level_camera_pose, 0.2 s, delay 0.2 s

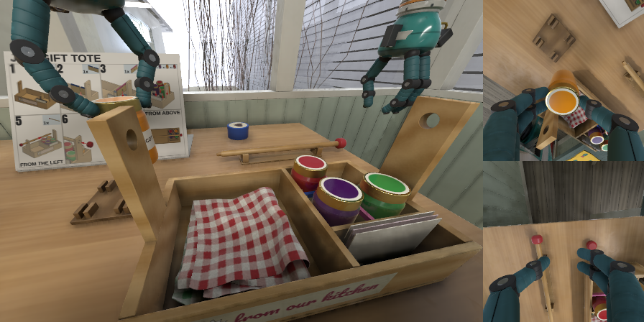R 306 67 371, 0 100 0, 17 0 -99, 41, tips 0 -29 145, 12 28 147, -12 28 147. L -154 33 209, 10 99 -8, 64 0 77, 43, tips 0 30 145, 12 -30 147, -12 -30 146. Base. Head -10 30. Camera 229, 0 50 87, 100 0 0
R577517343500600500517500401041t500500500i500500500m500500500 L462508302510599492564500577043t500500500i500500500m500500500 B500500500 E500500

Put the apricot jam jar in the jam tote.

R577517343500600500517500402041m500499500 L480505307510599493564500577029t500478494i500518496m500517496
